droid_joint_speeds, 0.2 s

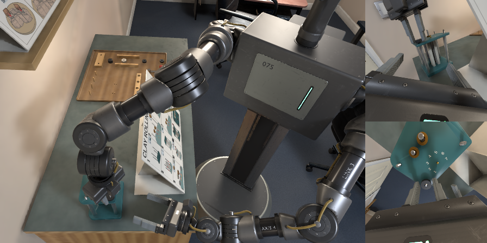R joints 108 -15 135 69 57 30 124, 645 -278 170, 0 0 -100, -100 0 0, 32. L joints 58 4 -99 62 19 17 -144, 600 -182 121, 29 -96 0, -83 -25 -50, 110. Torso joints 778. Base. Camera 808 41 920, -56 -31 -77, -56 83 7

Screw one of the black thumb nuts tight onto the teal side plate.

[-0.16, -0.08, -0.41, -0.15, 0.41, -0.20, -1.60, 0.71, 0.00, 0.00, 0.00, 0.00, 0.00, 0.00, 0.00, 0.00, 0.000, 0.000, 0.000, 0.00]
